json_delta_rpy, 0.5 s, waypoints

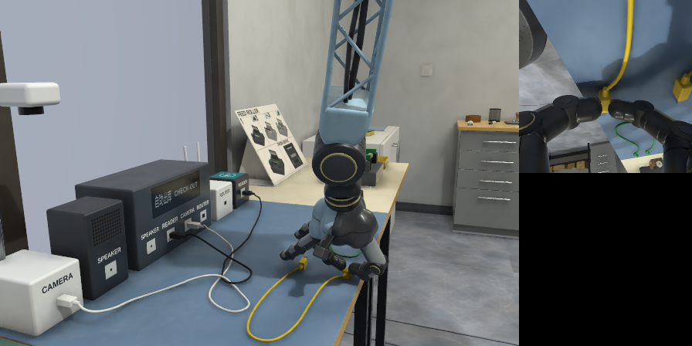R 525 -140 17, -10 -43 -90, 86 -49 14, 6, tips 0 -16 158, 30 121 160, 0 13 161, -30 124 157. Camera 603 678 382, 11 -97 -21, -99 -11 -1

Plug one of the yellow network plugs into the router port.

{"arm": {"position": {"x": 0.1, "y": -0.2, "z": -0.4}, "grip": 0.00, "thumb": {"thumb_x": 0.0, "thumb_y": 2.6, "thumb_z": -2.4}, "index": {"index_x": 0.0, "index_y": -5.9, "index_z": 4.7}, "middle": {"middle_x": 0.0, "middle_y": -5.0, "middle_z": -2.9}, "ring": {"ring_x": 0.0, "ring_y": -11.2, "ring_z": 8.5}}}
